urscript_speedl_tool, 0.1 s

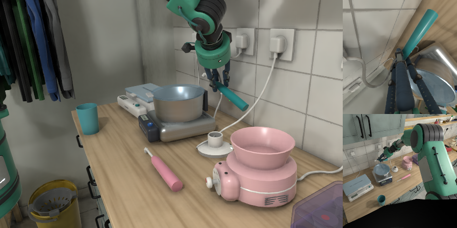R 150 234 890, 20 77 60, 26 55 -80, 32. Camera 388, -2 35 94, 100 7 0

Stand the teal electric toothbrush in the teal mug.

speedl(in_tool([-0.062, -0.178, -0.146, 0.49, -0.15, 0.17]), a=5)
rq_move(217)
